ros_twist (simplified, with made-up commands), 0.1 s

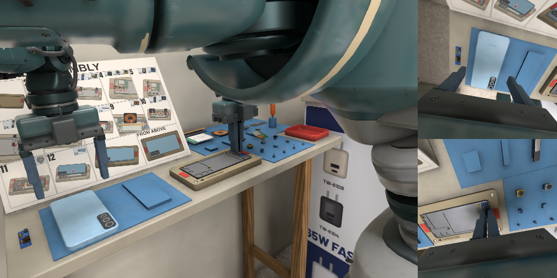R 366 -38 34, 0 0 -100, 1 -100 0, 5. L 362 341 74, 0 0 -100, 1 -100 0, 92. Base. Camera -116 395 271, 77 -56 -31, -60 -80 -6

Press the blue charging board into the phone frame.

right_twist: {linear: {x: 0.000, y: -0.002, z: -0.005}, angular: {x: 0.00, y: 0.00, z: 0.00}}
right_gripper: {position: 0.007}
left_twist: {linear: {x: 0.000, y: 0.000, z: 0.000}, angular: {x: 0.00, y: 0.00, z: 0.00}}
left_gripper: {position: 0.092}
cmd_vel: {linear: {x: 0.000, y: 0.000}, angular: {z: 0.00}}
